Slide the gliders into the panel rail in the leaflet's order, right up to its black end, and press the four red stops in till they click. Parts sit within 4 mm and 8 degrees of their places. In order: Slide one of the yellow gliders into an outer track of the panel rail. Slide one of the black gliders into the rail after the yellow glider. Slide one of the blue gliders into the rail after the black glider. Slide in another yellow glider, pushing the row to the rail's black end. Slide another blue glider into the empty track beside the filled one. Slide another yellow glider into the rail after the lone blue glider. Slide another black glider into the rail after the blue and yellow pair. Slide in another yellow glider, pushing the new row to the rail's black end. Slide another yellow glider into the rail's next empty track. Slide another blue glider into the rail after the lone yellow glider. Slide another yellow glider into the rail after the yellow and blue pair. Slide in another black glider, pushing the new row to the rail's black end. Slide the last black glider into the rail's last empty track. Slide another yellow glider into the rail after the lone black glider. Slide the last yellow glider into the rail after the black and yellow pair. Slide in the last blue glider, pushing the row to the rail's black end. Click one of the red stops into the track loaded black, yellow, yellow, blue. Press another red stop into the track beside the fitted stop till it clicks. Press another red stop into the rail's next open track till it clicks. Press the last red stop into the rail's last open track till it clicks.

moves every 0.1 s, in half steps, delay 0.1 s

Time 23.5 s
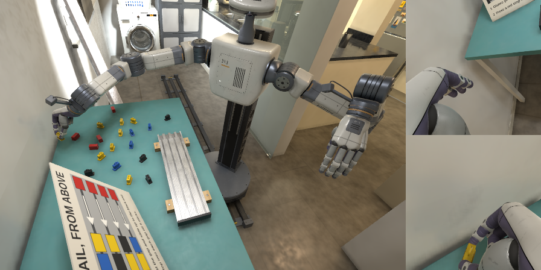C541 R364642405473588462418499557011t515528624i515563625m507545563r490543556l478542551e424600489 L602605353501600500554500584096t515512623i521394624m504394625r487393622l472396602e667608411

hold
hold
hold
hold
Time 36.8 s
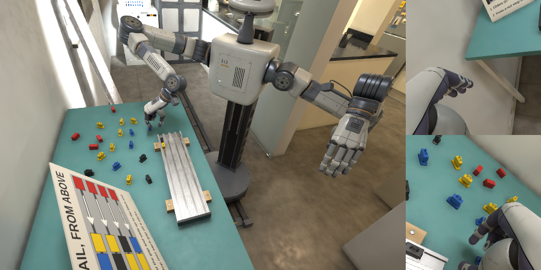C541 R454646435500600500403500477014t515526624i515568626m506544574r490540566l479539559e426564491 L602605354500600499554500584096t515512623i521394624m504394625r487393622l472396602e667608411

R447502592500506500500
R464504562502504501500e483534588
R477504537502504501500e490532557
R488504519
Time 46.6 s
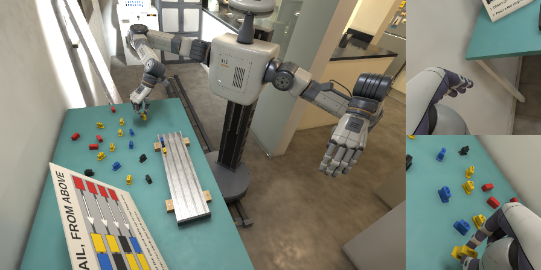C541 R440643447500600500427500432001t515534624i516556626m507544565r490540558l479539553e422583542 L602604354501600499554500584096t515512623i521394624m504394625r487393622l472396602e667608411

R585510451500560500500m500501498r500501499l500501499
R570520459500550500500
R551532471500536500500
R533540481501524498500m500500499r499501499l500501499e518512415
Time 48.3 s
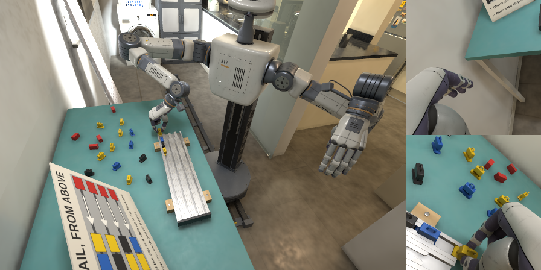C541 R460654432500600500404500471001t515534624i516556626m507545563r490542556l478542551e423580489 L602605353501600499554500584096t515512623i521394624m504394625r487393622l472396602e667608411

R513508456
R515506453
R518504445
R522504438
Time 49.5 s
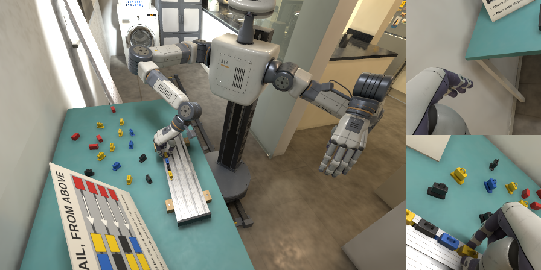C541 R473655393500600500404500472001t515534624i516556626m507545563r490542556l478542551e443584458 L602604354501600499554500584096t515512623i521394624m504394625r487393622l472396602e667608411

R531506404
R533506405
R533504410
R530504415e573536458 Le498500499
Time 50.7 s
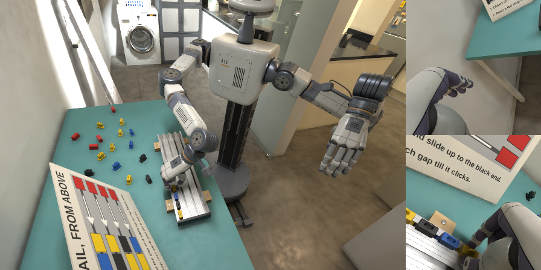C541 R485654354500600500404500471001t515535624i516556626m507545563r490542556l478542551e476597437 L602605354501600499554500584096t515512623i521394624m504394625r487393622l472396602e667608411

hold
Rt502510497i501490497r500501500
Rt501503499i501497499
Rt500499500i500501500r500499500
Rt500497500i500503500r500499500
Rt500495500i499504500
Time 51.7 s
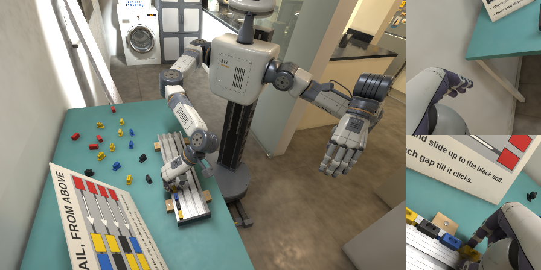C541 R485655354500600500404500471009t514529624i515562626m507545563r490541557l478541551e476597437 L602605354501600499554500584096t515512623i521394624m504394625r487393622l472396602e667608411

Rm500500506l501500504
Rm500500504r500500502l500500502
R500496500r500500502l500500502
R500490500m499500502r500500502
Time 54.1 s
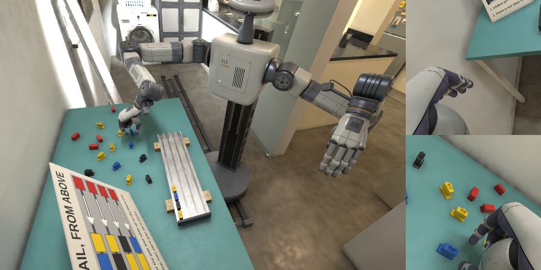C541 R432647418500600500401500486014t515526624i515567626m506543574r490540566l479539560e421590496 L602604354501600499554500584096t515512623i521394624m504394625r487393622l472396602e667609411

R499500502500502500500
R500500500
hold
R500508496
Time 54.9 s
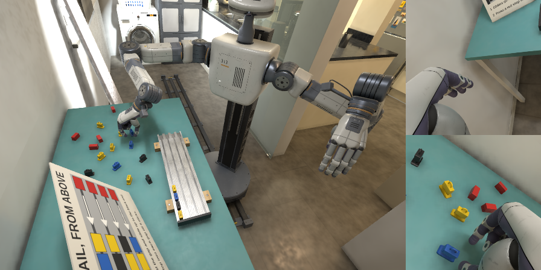C541 R431650417500600500401500487014t515526624i515567626m506543574r490540566l479539560e421592495 L602604354501600499554500584096t515512623i521394624m504394625r487393622l472396602e667608411

R498536492
R499522497t500505500i500494500
R500512500
Ri500494500
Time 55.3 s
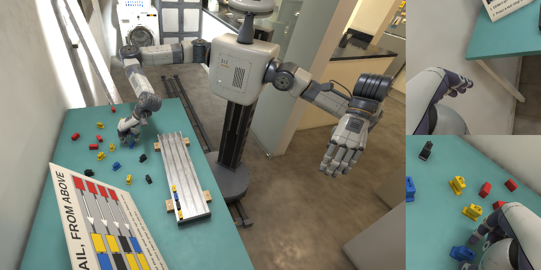C541 R430657415500600500401500487012t515527624i515566626m506543574r490540566l479539560e422595492 L602605354501600499554500584096t515512623i521394624m504394625r487393622l472396602e667608411

Rt500504500i501494500
Ri501494500
Rt500504500i501494500
Rt499500500i500497499
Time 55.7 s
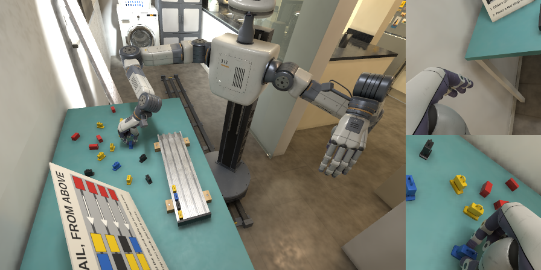C541 R430658414500600500401500487003t515533624i516558626m506543574r490540566l479539560e422595492 L602605354501600499554500584096t515512623i521394624m504394625r487393622l472396602e667608411

Rt501505498i501494497m500500499r500500499l500500499
R500492500t501510497i501490496m500500497r500500497l501500497
R498478499t502514496i502488496
R505458503m500500497r500500497l501501497
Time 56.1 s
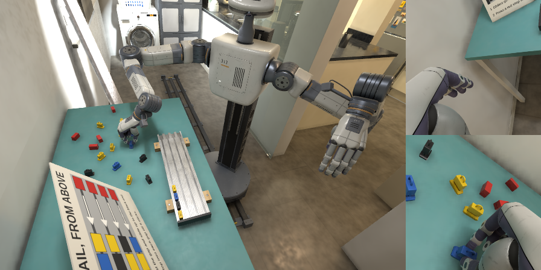C541 R430658415500600500401500487001t515533624i516556625m506543573r490540565l479539558e422595492 L602605354501600499554500584096t515512623i521394624m504394625r487393622l472396602e667608411

R518442513500498500500m500500497r500500497l501501497
R542438531500494500500t501512496m500500497
R568444550500490500500m500500497r500500497l500500498
R592464567503486499500
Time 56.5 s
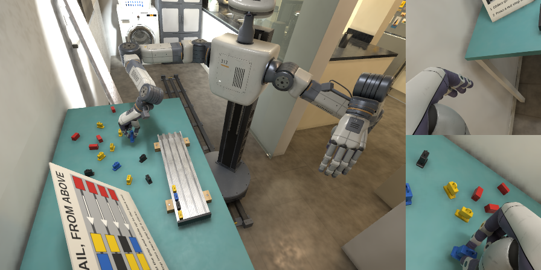C541 R434648417499600499401499486001t515534624i516556626m506544569r490540561l479540555e421591494 L602605353501600499554500584096t515512623i521394624m504394625r487393622l472396602e667608411

R611484576503486499500i502487495m500500497r500501497l500500498e500474504 Le498500499
R612504577501486498500e505456489
R602516571500486500500m500500497l500501498e512442472
R580528557501490498500r500501499e513448468
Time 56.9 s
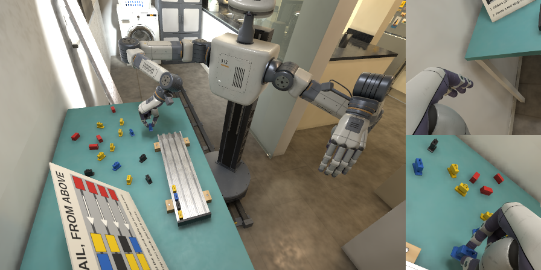C541 R453643431499600499403499477001t515534624i516556625m506544566r490541558l479540552e421586496 L602604354501600499554500584096t515512623i521394624m504394625r487393622l472396602e667609411

R554538538503492499500e515474465
R529542521m500501499r499501499l500501499
R511538509
R502524504
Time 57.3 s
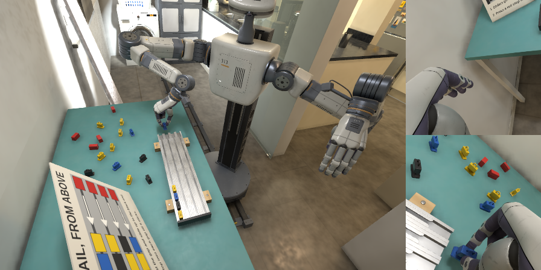C541 R465650439499600500404499471001t515534624i516556625m506544564r490542557l478541551e423580489 L602605354501600499554500584096t515512623i521394624m504394625r487393622l472396602e667609411

hold
hold
hold
hold
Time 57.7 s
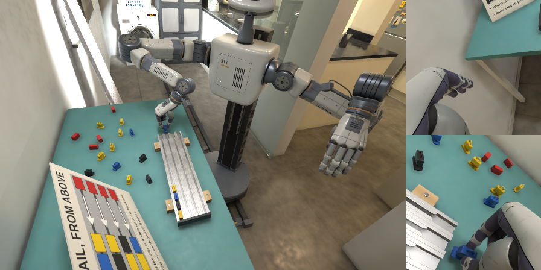C541 R465653440499600500404500471001t515534624i516556625m506545563r490542556l478541551e423582489 L602604354501600499554500584096t515512623i521394624m504394625r487393622l472396602e667609411

hold
hold
R498500499
hold
hold
R498500499
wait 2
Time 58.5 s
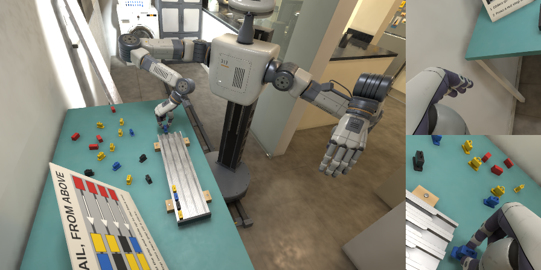C541 R465653439500600500404500471001t515534624i516556625m506545563r490542556l478541551e423582489 L602605354501600499554500584096t515512623i521394624m504394625r487393622l472396602e667609411

R503500488500502500500
R504502474500504500500
R508506465500504500500
R510510466
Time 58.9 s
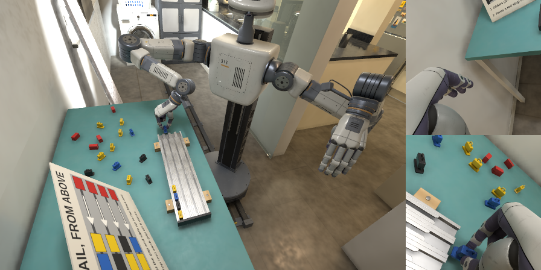C541 R466653436499600500404500472001t515534624i516556625m506545563r490542556l478541551e425582485 L602604354501600499554500584096t515512623i521394624m504394625r487393622l472396602e667609411

R511512467
R512512465
R515510457t503513496i502489496r500501499
R515508450
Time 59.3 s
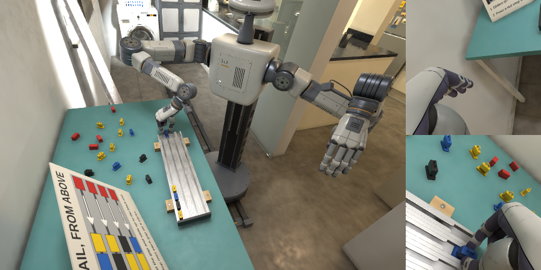C541 R468654430499600500404499473001t514534624i516555625m506545563r490542556l478541551e427583479 L602604354501600499554500584096t515512623i521394624m504394625r487393622l472396602e667609411

R515504450
R513502456t502509497i501492497
R509500470t500503499i500497499
R503500483t500499500i500501500
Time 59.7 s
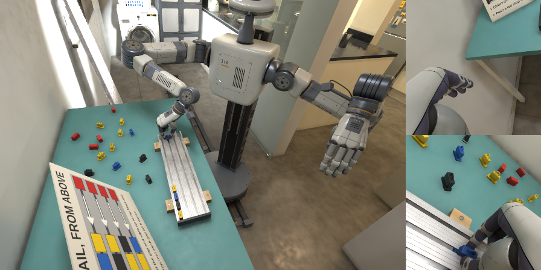C541 R470654422499600500404500473001t515534624i516555625m506545563r490543556l478542550e430583474 L602605354501600499554500584096t515512623i521394624m504394625r487393622l472396602e667609411

Rt500497500i500503500
Rt500496500i500505500
Rt500492500i499511500m500500502r500498504l501498502
Rt500495500i499509500m500499507r500499503l501498505
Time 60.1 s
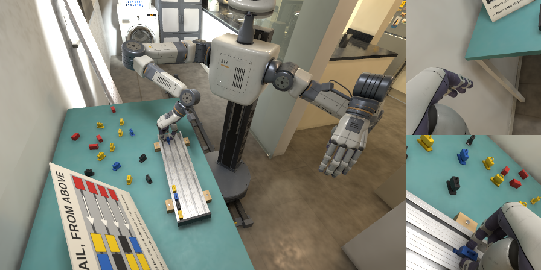C541 R471654420500600500404500473006t515530624i516558625m506545563r490543556l478542550e431583472 L602605354501600499554500584096t515512623i521394624m504394625r487393622l472396602e667609411

Rt500499500m500499505r500498506l500499504
Rr500499504l500499505
R500494500m500499504
R500486500r500500502l501500504
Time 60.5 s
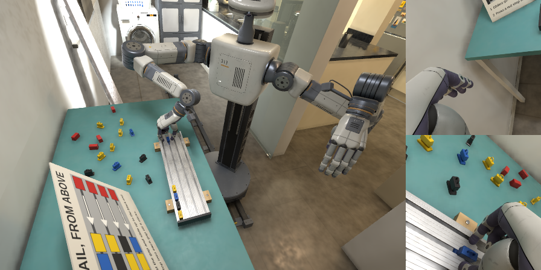C541 R471654420500600500404500473014t515526624i515567625m506544569r490540562l478539556e431583472 L602605354501600499554500584096t515512623i521394624m504394625r487393622l472396602e667609411

R493474503r500500502l501500502
R481466507m500500502r500500502
R458464514500502500500m500501502r500500502l500500501
R430468522r500500502
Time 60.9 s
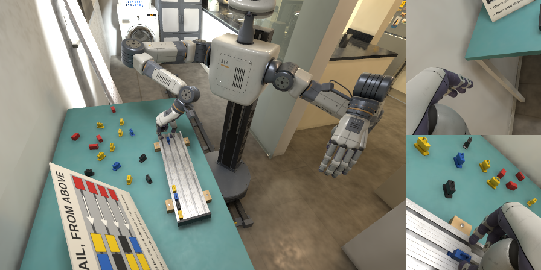C541 R469650420499600500404499473013t515527624i515568625m507542573r490540564l479539559e430581474 L602605353501600499554500584096t515512623i521394624m504394625r487393622l472396602e667609411

R404478530500504500500
R386492535500504500500
R379498540500506500500
R378498541e472498612
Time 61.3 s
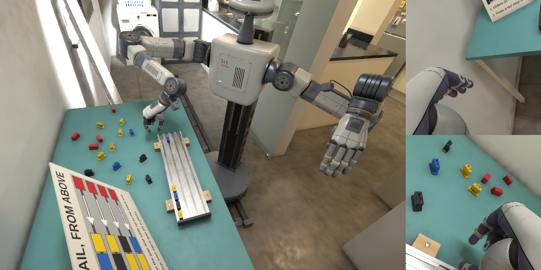C541 R453646425500600500403500475014t515527624i515568625m507543574r490540566l479539560e423578490 L602605354501600499554500584096t515512623i521394624m504394625r487393622l472396602e667609411

R379496540500504500500
R378498537499504502500
R386500535499504502500
R399502534500504500500
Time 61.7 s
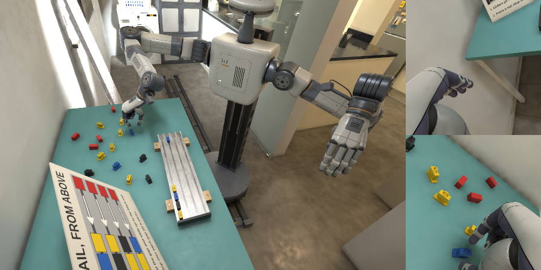C541 R429645433500600500402500478014t515527624i515568625m507543574r490540566l479539560e419579512 L602605354501600499554500584096t515512623i521394624m504394625r487393622l472396602e667609411

R422502527
R449502518
R473502509499502502500
hold
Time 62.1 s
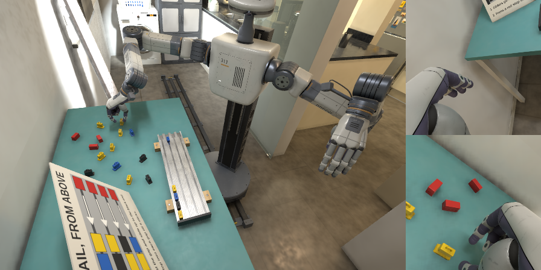C541 R413646438500600500402500480014t515527624i515568625m507543574r490540566l479539560e419581523 L602604354501600499554500584096t515512623i521394624m504394625r487393622l472396602e667609411

hold
R500500500
hold
R501502498
R502516489
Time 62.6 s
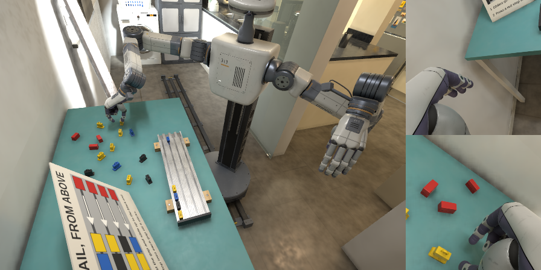C541 R411646439500600500402500480014t515527624i515568625m507543574r490540566l479539560e419581524 L602605354501600499554500584096t515512623i521394624m504394625r487393622l472396602e667609411

R504532482
R506546475
R506550475e499508464
R504544482
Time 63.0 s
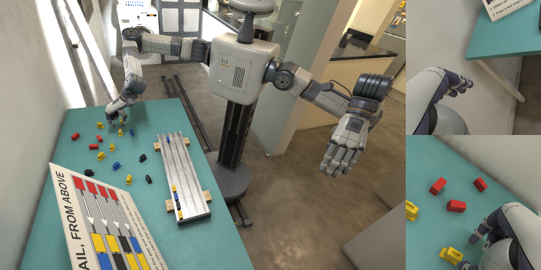C541 R412652435500600500402500480014t515527624i515568625m507543574r490540566l479539560e418583520 L602605354501600499554500584096t515512623i521394624m504394625r487393622l472396602e667609411

R504528490t500504500i500496500
R502514497
R499508502t500504500i500495500
R499504502t500503500i500495500
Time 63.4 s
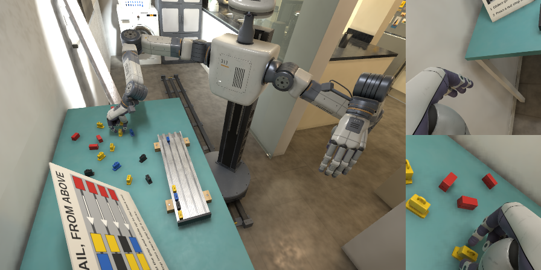C541 R413658433500600500402500480009t515530624i515564625m507543574r490540566l479539560e418584515 L602605354501600499554500584096t515512623i521394624m504394625r487393622l472396602e667609411

Rt500503500i500495500
Rt500503500i500495500
Rt500503500i501495500
Rt500504500i501495500
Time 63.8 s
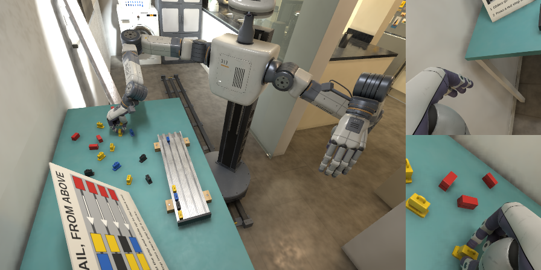C541 R413658433500600500402500480003t515533624i516559626m507543574r490540566l479539560e418584515 L602605354501600499554500584096t515512623i521394624m504394625r487393622l472396602e667609411

R500498500t500502499i500497499
R500486500t501507498i501492497m500500498r500500498l500500498
R502470501t501512496i502488495m500500497r500500497l501500497
R513450501m500500497r500500497
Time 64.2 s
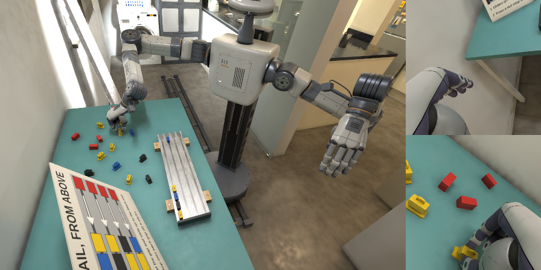C541 R413656433500600500402500480001t515534624i516556625m507544573r490540565l478539559e418584516 L602605354501600499554500584096t515512623i521394624m504394625r487393622l472396602e667609411

R531440503500498500500t501513496i502488496m500500497r500500497l501501497
R564442502500496500500m500500497r500500497
R593454506500494500500m500500497r500500497l501500498
R617472509500494500500t502513496m500500497r500500497l500500498
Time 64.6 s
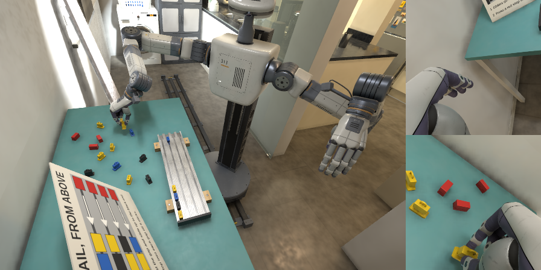C541 R421646434500600500402499479001t515534624i516556625m507544569r490540561l479540555e418580517 L602604354501600499554500584096t515512623i521394624m504394625r487393622l472396602e667609411

R626486513500494500500e506484449
R633496517503494499500m500500497r500501497l500500498e507482436
R632500519503492499500
R620512516m500500497l500501498
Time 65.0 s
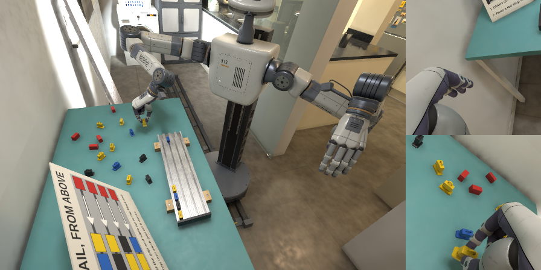C541 R445643437499600500403499475001t515534624i516556626m507544566r490541558l479540553e419577509 L602605354501600499554500584096t515512623i521394624m504394625r487393622l472396602e667609411

R600522510501496498500
R570536506501496498500m500501498r500501499l500501499
R545540504
R521538504
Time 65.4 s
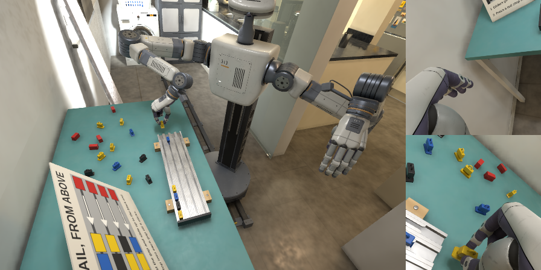C541 R463647439499600500404499472001t515534624i516556626m507545563r490541556l478541551e422578493 L602605353501600499554500584096t515512623i521394624m504394625r487393622l472396602e667609410

R508530503r499502499l500501500
hold
R500506500
hold
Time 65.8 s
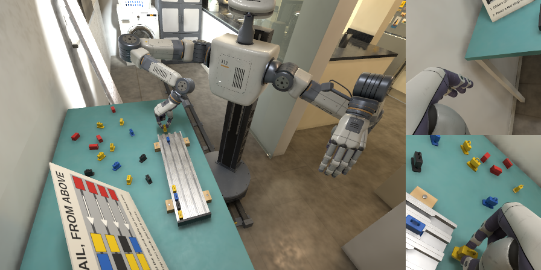C541 R465652439499600500404500471001t515534624i516556626m507545563r490543556l478542551e423582490 L602605354501600499554500584096t515512623i521394624m504394625r487393622l472396602e667609411

hold
R505504484
R511508471
R513510464
R512508465
R512510465
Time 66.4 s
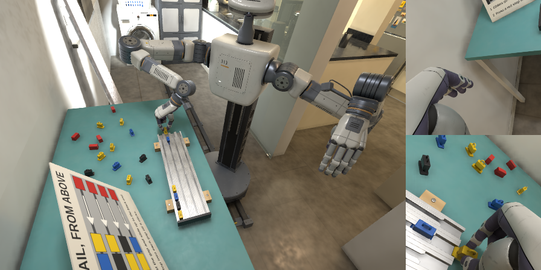C541 R466654435499600500404500471001t515534624i516556626m507545563r490543556l478542551e425583485 L602605354501600499554500584096t515512623i521394624m504394625r487393622l472396602e667609411

R513512464
R514512459
R515510453
R515504453
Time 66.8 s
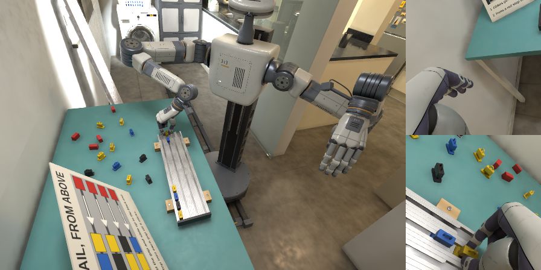C541 R469655428499600500404499471001t514535624i516556625m507545563r490543556l478542551e428584479 L602604354501600499554500584096t515512623i521394624m504394625r487393622l472396602e667609411

R514502455t502509497i501491497
R509502470t501503499i501497499
R503500483t500499500i500501500
Rt500497500i500503500
